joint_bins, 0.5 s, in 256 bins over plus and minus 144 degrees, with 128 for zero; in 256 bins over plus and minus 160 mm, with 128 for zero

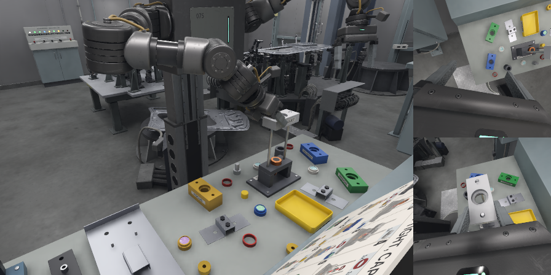R joints 85 41 -95 105 -39 12 -112, 530 -104 239, 5 73 -68, 100 -4 3, 52. L joints 128 35 -127 104 -57 17 -51, 574 243 361, 22 -13 -97, -50 -87 0, 110. Torso joints 894. Base. Camera 953 -681 528, -71 54 -45, 61 79 -2

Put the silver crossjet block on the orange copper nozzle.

122 126 125 123 133 127 121 98 128 128 128 128 128 128 128 255 128 128 128 128
